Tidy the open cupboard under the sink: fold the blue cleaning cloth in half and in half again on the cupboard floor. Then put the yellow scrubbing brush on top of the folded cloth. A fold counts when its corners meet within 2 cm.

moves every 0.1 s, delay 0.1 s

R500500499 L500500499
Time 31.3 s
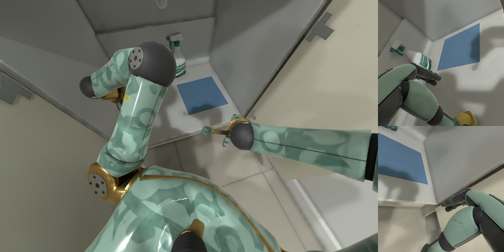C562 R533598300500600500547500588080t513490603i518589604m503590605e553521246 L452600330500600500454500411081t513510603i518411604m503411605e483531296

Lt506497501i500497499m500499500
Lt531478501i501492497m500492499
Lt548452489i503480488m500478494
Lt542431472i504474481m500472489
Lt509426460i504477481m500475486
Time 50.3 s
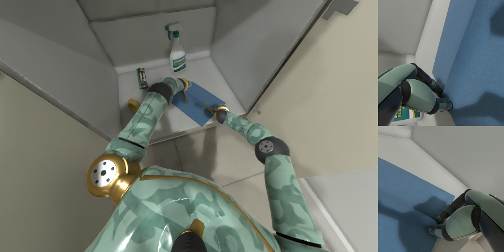C562 R534642348469590529568500574000t515531605i515543606m505537561e551576273 L492642388464587533432500426000t512469605i514456606m505463560e479571314

R502481502503498498500 L499479500501498499500m500500497
R503480503503498498500m500500497 L500479499501497499500
R505476507505495496500 L499477498502495498500m500500497
R507473511507491494500m500500498 L497473498504492498500
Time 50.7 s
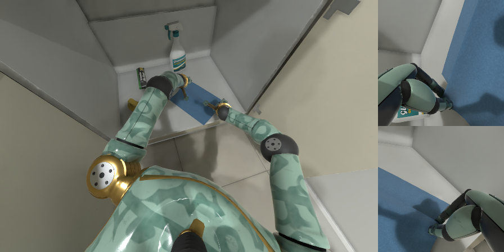C562 R535634349470590531565496575000t514531605i514543605m505537557e552571272 L491634387464587533435502424000t512469605i514456606m505463557e480564313

R508471513508490494500m500500498 L496471498504490498500m500500498
R508471513508490495500m500500498 L497471498504490497500m500500498
R508473513509490495500m500500498 L497473498504490497500m500499498
R507475514510490495500m500501498 L497475497504490498500
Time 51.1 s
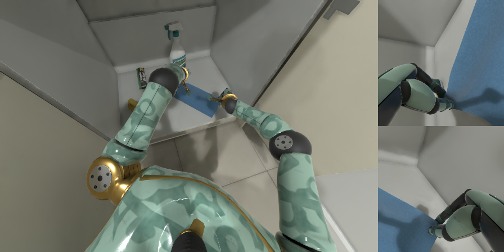C562 R538622355473589537553482583000t514531605i514543605m505537555e555566272 L490622387463587533446509417000t512469605i514456606m505463554e486555308

R507479515511489495500 L497479496505489498500
R507484514511489495500 L498484495506488498500
R505493508509491496500 L498492492505490498500
R502501500507493497500 L496499489503493499500
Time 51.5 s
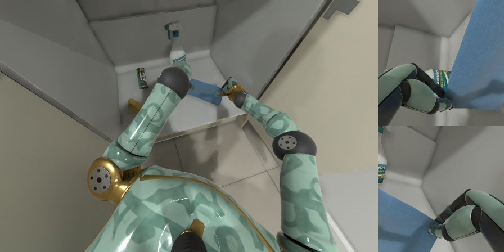C562 R541613363474585546537465586000t514531605i514543605m505538553e556566271 L489613385461586533461517410000t512469605i515456606m505462553e493552303

R497509489 L494507485
R494513481 L493513480
R492514479 L492516478
R492516478 L492517478
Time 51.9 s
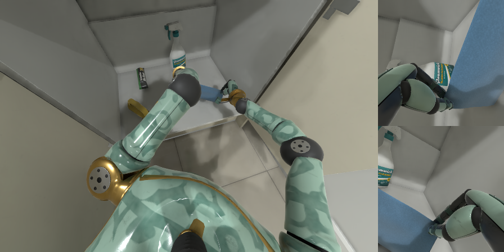C562 R540616358473583549531459586000t513531605i514543605m505538553e565571269 L486616378459585533466520408000t512469605i515456606m505462553e499552297

R492518478 L492518478
R492519477 L492519478
R492519477 L492520478e503505499
R493520477 L492519478e499503502
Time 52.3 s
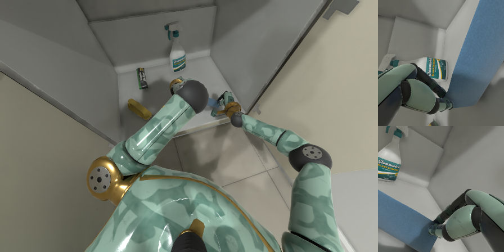C562 R537623350473583549531459586000t513531605i514543605m505538553e570575266 L483624370459585533466520408000t512469605i515456606m505462553e502554295

R493520478 L492519478e498503504
R492519478 L492519478e496503506
R492519477 L492519478e494504508
R493519478 L492519478e493505509
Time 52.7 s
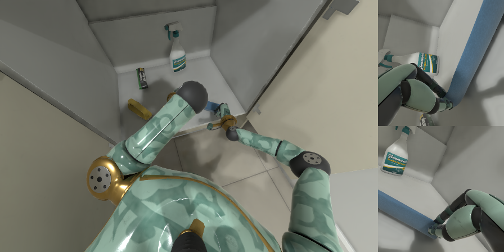C562 R533632341473583549531459586000t513531605i514543605m505538553e573581264 L479632360459585533466520408000t512469605i515456606m505462553e501555297

R494516483 L494515483e493506509
R496511488 L496510488e493504508
R498505494 L498505493
L499502498
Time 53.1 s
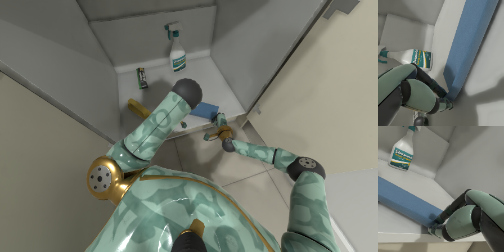C562 R531638333473583549531459586000t513531605i514543605m505538553e574586262 L476639353459585533466520408000t512469605i515456606m505462553e498556300

R500500499
hold
hold
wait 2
R500499501 L500500501
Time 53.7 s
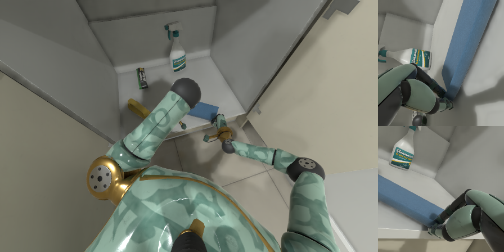C562 R531639333473583549531459586000t513531605i514543605m505538553e574586262 L476639352459585533466520408000t512469605i515456606m505462553e498556300

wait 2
R500500499
hold
Rt500513495i502488495 Lt502486495i502513495
Rt500499499i500504500m500499504 L499499499t501500498i500498499m500501504e496498503
R500499500t499484500i498522502m500500506 Lt500517499i497481501m500502507e496499503
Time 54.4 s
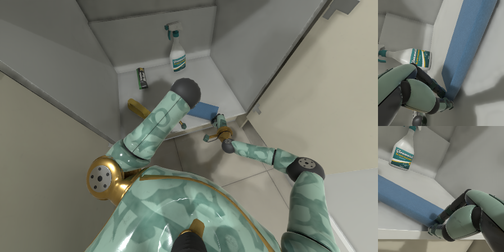C562 R531639333473583549531459586000t513531605i514543605m505538553e574586262 L476639353459585533466520408000t513469606i516457606m505462553e498556301

Rt499479499i499523500m500498507 L500499500t499522499i497475500m500500505
Rt500480499i500520499m500500503 L501499500501500500500t499520500i497477499m500500505
Rt500489499i500511498m500500502 Li499489499m500500504
Rt500496500m500500503 Lt500504500i499496499m500500503
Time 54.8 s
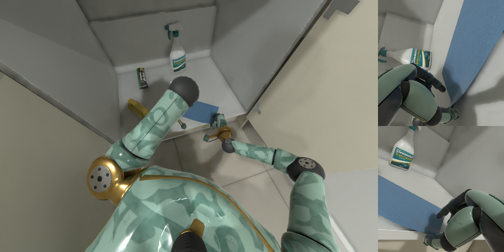C562 R531639333473583549531459586027t513511604i513566606m505537560e574586262 L476639353459585533467520408028t512489605i513432606m505463560e497556301

hold
hold
hold
hold
R500499499 L500499500e496498503
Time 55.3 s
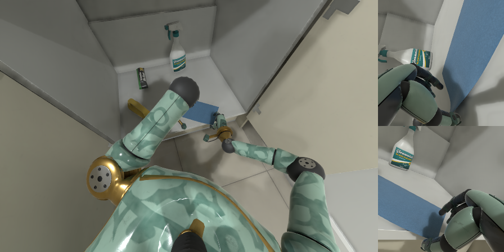C562 R531639333473583549531459586031t512509604i513570605m505536563e574586262 L476639353459585533467520408032t512491605i513430605m505463562e497556301

R500498499 L500498500e494497504
R501498499 L500497500e495497503
R501496499 L500495499e495495502
R501493497 L502493497e496493500
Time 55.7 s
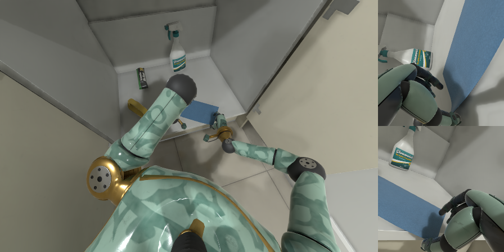C562 R531638333473583549531459586031t513509604i513570605m505537563e575585262 L476638353459585534466520408032t512491605i513430605m505463562e495554302

R503489495 L504489496e496489498
R504485492 L505484495e495484496
R502485493501497497500 L506484496499504500500e492484497
R499489498502492491500 L506489498499511501500e489488501
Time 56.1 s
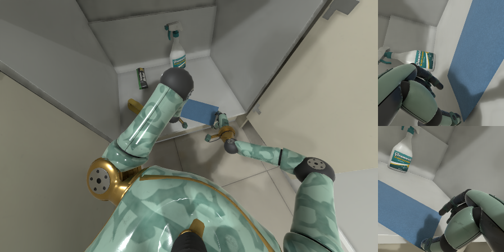C562 R532634330473583549531459586031t513509604i513570605m505537563e577582261 L478634351459585534466520408032t512491605i513430605m505463562e493549301

R494492502502489487500 L506493500499515502500
R490493503502488486500 L508493502498517502500
R488493504502488486500 L510493503498517502500
R487494504502487486500 L511494503499517502500
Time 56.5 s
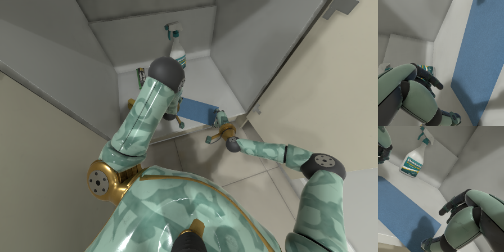C562 R530630331480585548511453588031t513509604i513570605m505537563e576576263 L481630352465585539448517416032t512491605i513430605m505463562e488544301

R487496504502487486500 L511495504499517502500
R486497504502488487500e488493507 L512497504498517502500
R486497505502488487500e487494507 L512498504498517501500
R486498504502488486500 L512498504498517501500
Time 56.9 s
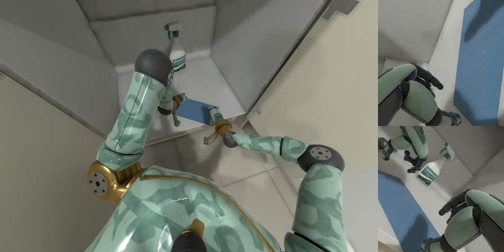C562 R524628333490587548484451586031t513509604i513570605m505537563e571571266 L487628353473585545428513432032t512491605i513430605m505463562e483541303

R486499504502488486500 L512498504498517502500
R486499504502488486500 L512499504499517502500
R487500504502488487500 L512500503499517502500
R487501504502488487500 L513500503498517501500
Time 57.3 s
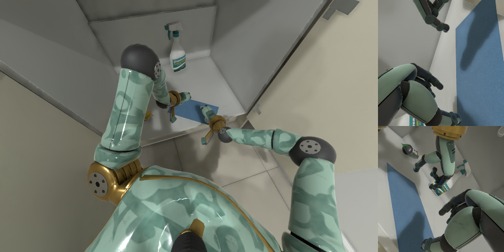C562 R518628335500587549458455579031t513509604i513570605m505537563e564567269 L492628356483586548412509453032t512491605i513430605m505463562e476541305

R486501504502488486500 L513500504498517501500
R486501504502488486500 L512501504498518502500
R487501504502488486500 L512501504498518502500e480511509
R487502504502488486500 L512501503499517502500e482514509
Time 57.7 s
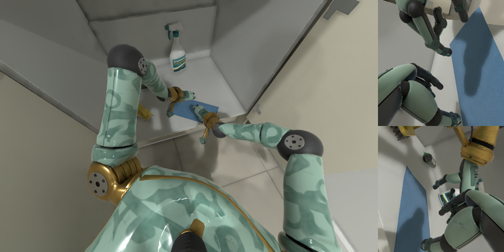C562 R513628337509585552436465568031t513509604i513570605m505537563e556563271 L498628357494587549403506477032t512491605i513430605m505463562e467543308

R487503504502488487500 L512502504499517502500e487515508
R487503504502488487500e483503502 L511502505499517501500e501515507
R487504503502488486500e484505502 L511503504499517502500e516513505
R487504503502488486500e486508502 L512504503498518502500
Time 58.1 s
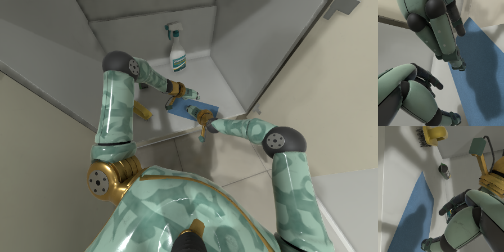C562 R507629339516581557419479554031t513509604i513570605m505537563e548562272 L504629360504588547400503502032t512491605i513430605m505463562e463548311

R489505503502488487500e493513502 L511505502498518502500
R491505502502488487500e497515502 L508505501498517502500
R494503500502490489500e499511501 L505503500499513502500
R497501499e500507501
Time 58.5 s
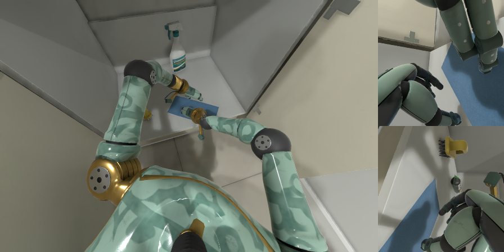C562 R503631341522575562408496538031t513509604i513570605m505537563e544566273 L508631361513590542404500529032t512491605i513430605m505463562e471555313

Re499502500
L500499500500500500500
hold
hold
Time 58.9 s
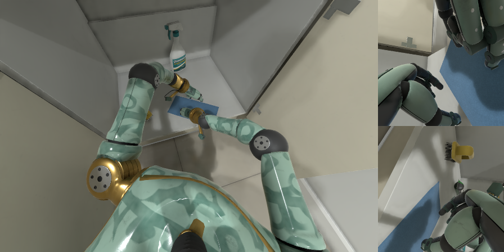C562 R502632341523574564406500534031t513509604i513570605m505537563e544567273 L509631361514590541406500534032t512491605i513430605m505463562e473556313

R501507501e501512501 L500507500
R501515502e500519501 L500515501
R501519501 L500518501
R500517500 L500517501
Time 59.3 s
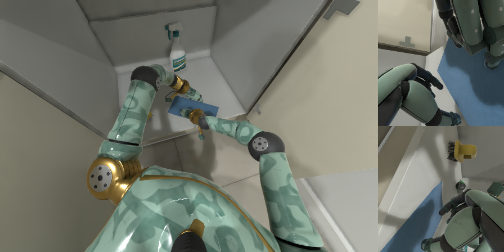C562 R502635342523574564406500534031t513509604i513570605m505537563e544571273 L509635362514590541406500534032t512491605i513430605m505463562e473559314

R500513500e498517499 L500513501
R501509499e501514499 L500509500
R501506499e500510499 L500506499
R500504499 L500504499
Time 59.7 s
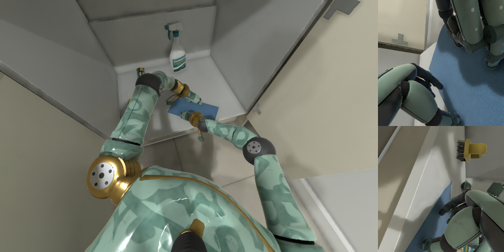C562 R502642342522574564406500534031t512509604i513570605m505537563e544579273 L509641362514590541406500534032t512491605i513430605m505463562e473566315

R500503499500499499500
Ri500500501 L499502499
R500502499500500500500t502500500
Ri501500501 Lt501500500
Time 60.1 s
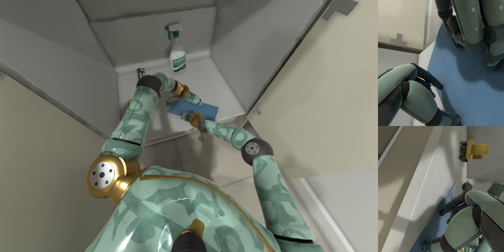C562 R504643342523573564406500533031t511509604i512569605m505537563e545580272 L511642362515590541406500534032t512491605i512430605m505463562e475567315

R501502499
Rt502505500i501496500 L500501499t501495500i500505501
hold
R501501499t501505500 Li501505500
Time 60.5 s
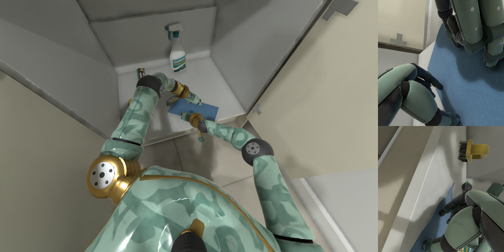C562 R504643342522573564406500533030t511510604i512569606m505537563e545580272 L511642362515590541406500534030t512490605i512431606m505463562e475567315

Rt501505500i501495500 Lt501496500i501505500
Ri501494500 Lt501496500i501506500
R500501499t501504500 Lt501496500i501506500
Rt501504500i501494500 Lt501496500i501506500
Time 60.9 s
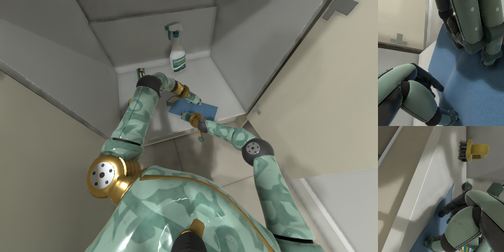C562 R504642342523573564406500533024t511514604i512566605m505536563e545580272 L511642362515590541406500534024t512486605i512435606m505463562e475567315

Ri501494500 Lt501495500i501507500
Rt501504500i501494500 Li501507500
Rt501504500i501493500 Lt501495500i500508500
Rt501504500i501493500 Lt501495500i501508500
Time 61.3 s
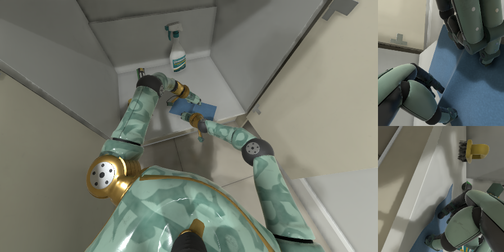C562 R503642342523573564406500533019t511517604i512562606m505536563e545580272 L511642362515590541406500534018t512483605i513440606m505463562e475567315

Rt501504500i501492500 Lt501495500i501509500
Rt501504500i501492499 Lt501494500i501509499
Rt501504500i501491499 Lt500494500i501510499
Rt501505500i501491499 Lt500494499i501509499
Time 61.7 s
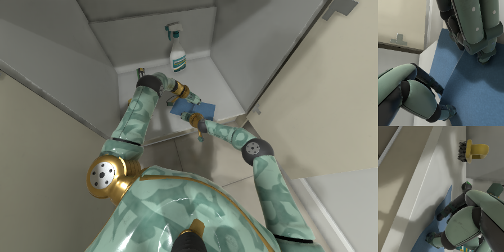C562 R503642342523573564406500533013t512521605i512557606m505536563e545580272 L511642362515590541406500534008t512477605i513449606m505463562e475567315

Rt501505500 Lt500494499i501508499
Rt501505500i501492500 Lt501494500i501508499
Rt501505500i501492500 Li501507498
Rt501505500i501497499 Lt501495500i501506498
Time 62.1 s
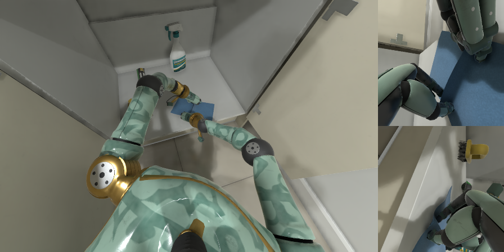C562 R503642342522573564406500533007t512525605i513553607m505536563e545580272 L511642362515590541406500534001t512473605i514455606m505463562e475567315

Rt501506500 Lt501492499i501502499
Rt500506500 Lt501492498i501506498
Rt500506500 Lt502486496i502511496m500500498
Rt501506499 Lt502481494i503516493m500500497
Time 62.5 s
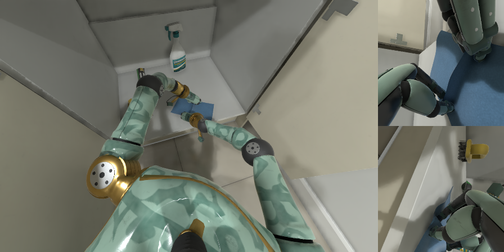C562 R504642342523573564406500533002t512530605i513553606m505537563e545580272 L511642362514590541406500534000t512473605i514458605m505463562e475566315

Rt501507499 Li503516493
Rt501506500 Lm500500497
Rt501505500
Rt501506499 Lm500500497
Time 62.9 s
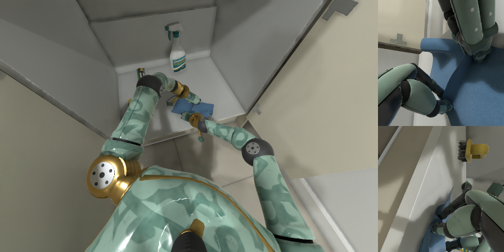C562 R504642342523573564406500533000t511536605i513553606m505537563e545580272 L511642362515590541406500534000t512471605i514457605m505463559e475566315

Rt502506498i501492498m500500499
Rt502510496i502487496m500500497 Lm500500497
Rt503513494i503484494
Rm500500497 Lm500500498
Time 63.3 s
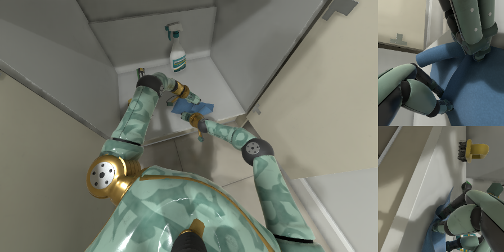C562 R504642342523573564406500533000t512538604i513552606m505537561e545580272 L511642362515590541406500534000t512471605i514457605m505463555e475567315

Rm500500497 Lm500499498
hold
Rm500500497
hold
Rm500500497
hold
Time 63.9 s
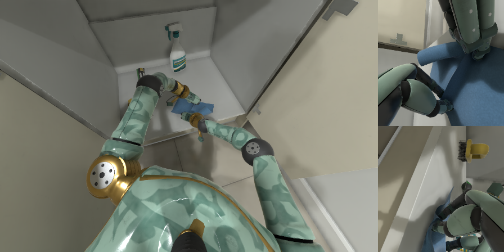C562 R504642342523573564406500533000t512538604i513551605m505537556e545580272 L511642362515590541406500534000t512471605i514457605m505462553e475566315

Rm500500498
Rm500500498
Rm500501498
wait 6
R500493499500499501500 L499493500500499500500
R500485499 L498484500500499501500
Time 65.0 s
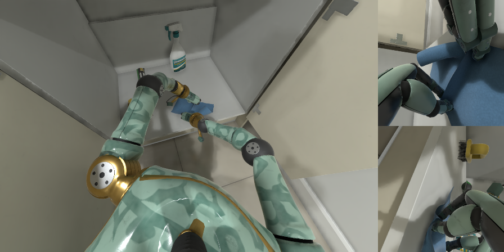C562 R504642342523573564406500533000t512538604i513551605m505538553e545580272 L511642362515590541406500534000t512471605i514457605m505462553e475566315

R500480499501499502500t502513495i502486495 L498479500501499502500
R499479499501499503500 L498478500501498502500
R496476501501497504500 L495476501501497503500
R495474502502496505500 L492474502501497503500
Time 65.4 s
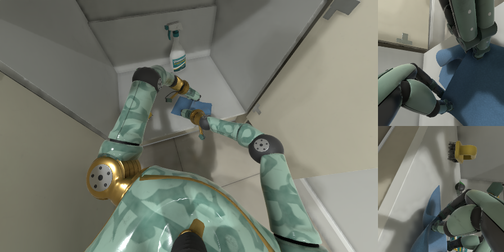C562 R501634342519574565405497532000t512538604i513551605m505538553e546573273 L508634363512590542405497531000t512471605i514457605m505462553e473558314

R496483501502498504500 L494483502501498502500
L498494500
R500500499
hold
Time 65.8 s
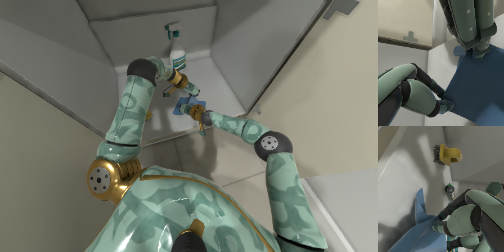C562 R500627343513573567405491529000t512538604i513551605m505538553e548570273 L506627364508590543404494528000t512471605i514457605m505462553e473552312

hold
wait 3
R501500498
hold
hold
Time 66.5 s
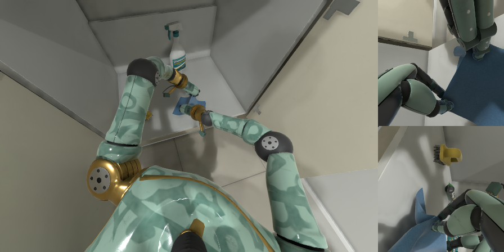C562 R500627343513573567405491529000t512538604i513551605m505538553e548570273 L506627364508590543404494529000t512471605i514457605m505462553e473552312

hold
hold
R497487501501498503500 L495487501501498503500
R493475503502495506500 L490475503501496505500
R491471503502494508500 L487471504502495505500
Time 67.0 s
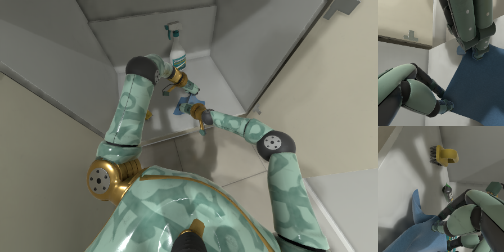C562 R499624343510573568404488526000t512538604i513551605m505538553e549569272 L504623364504590544404492527000t512471605i514457605m505462553e474550311

R490474504502494509500 L485474505502494506500
R492481504502494509500 L487481505501494507500
R496488504502495509500 L491488504501494506500
R498495502 L495494502
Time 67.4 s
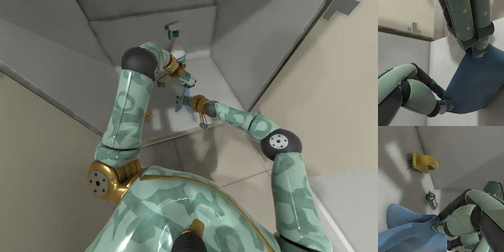C562 R494614346492571570405474516000t512538604i513551605m505538553e550567272 L498613367491588546403482517000t512471605i514457605m505462553e476543306

R499499500501499502500
L500500500500500501500
hold
L500499499
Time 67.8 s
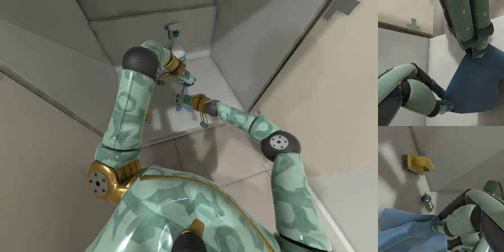C562 R494613346491570570405472515000t512538604i513551605m505538553e551568272 L497613367490588546403480516000t512471605i514457605m505462553e477543306

hold
hold
L500500499
hold
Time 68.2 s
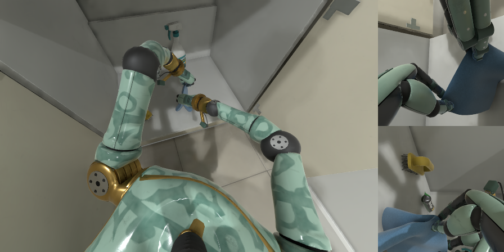C562 R494613346491570570405472515000t512538604i513551605m505538553e551568272 L497612367490588546403480516000t512471605i514457605m505462553e477542306

hold
hold
hold
hold
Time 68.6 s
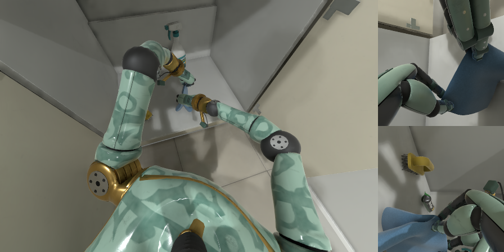C562 R494613346491570570405472515000t512538604i513551605m505538553e551568272 L497613367490588546403480516000t512471605i514457605m505462553e477543306

hold
hold
hold
hold
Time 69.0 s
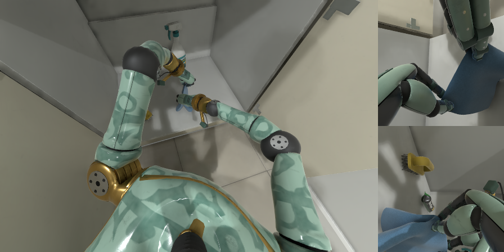C562 R494613346491570570405472515000t512538604i513551605m505538553e551568272 L497613367490588546403480516000t512471605i514457605m505462553e477543306

hold
hold
R499498496496500501500 L500498497
R499496494492500501500 L499497494
R500495494491500501500 L499496493e495496498
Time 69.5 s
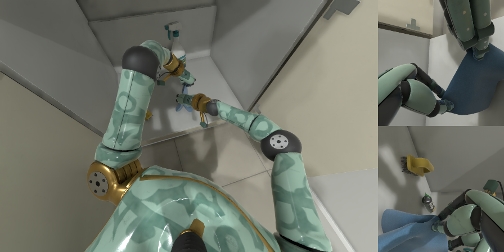C562 R493613345490574566405472517000t512538604i513551605m505538553e549565272 L497612366490588546403480516000t512471605i514457605m505462553e477541305

R500495494491500501500 L500496494e496496498
R500495494491500502500 L499496494
R499495494491500502500 L499496494
R499495494492500502500 L499496494
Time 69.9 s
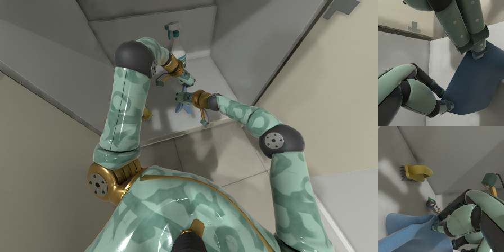C562 R493611343488582557406472521000t512538604i513551605m505538553e546560272 L497611364490588546403480516000t512471605i514457605m505462553e475539304

R500495495492500501500e496499500 L499497495
R501497496 L500498497
R501500498498500500500
R500500499 L500499499
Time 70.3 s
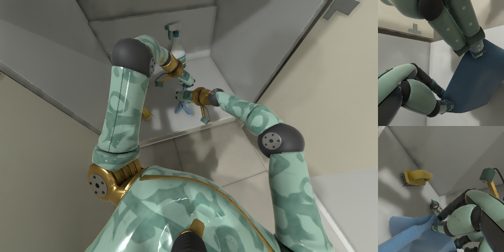C562 R493610341487586549406473523000t512538604i513551605m505538553e544558271 L497610363490588546403480516000t512471605i514457605m505462553e475537303

hold
hold
hold
hold
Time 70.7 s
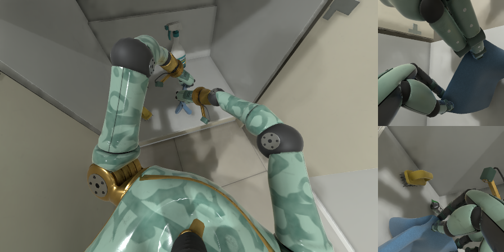C562 R493610341487587548406473523000t512538604i513551605m505538553e543558271 L496610362490588546403480516000t512471605i514457605m505462553e475537303

hold
hold
hold
hold
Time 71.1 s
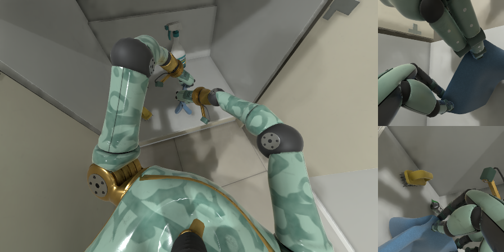C562 R493610341487587548406473523000t512538604i513551605m505538553e543558271 L496610362490588546403480516000t512471605i514457605m505462553e475537303

hold
hold
hold
hold
hold
